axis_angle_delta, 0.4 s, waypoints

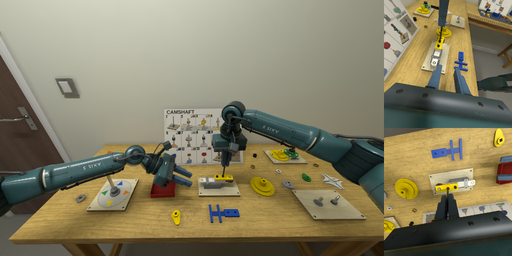R 500 -135 964, 1 0 -100, -8 100 0, 4. L 457 8 925, 0 -85 -53, -100 0 0, 30. Base. Camera 121 -1 1313, 89 -1 -46, -1 -100 0

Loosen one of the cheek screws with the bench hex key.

right position: 0.0 0.0 0.0; rotation: 0.00 -0.01 -1.00 5.0; gripper: 0.0
left position: 0.0 0.0 -0.1
base: 0.0 0.0 0.0
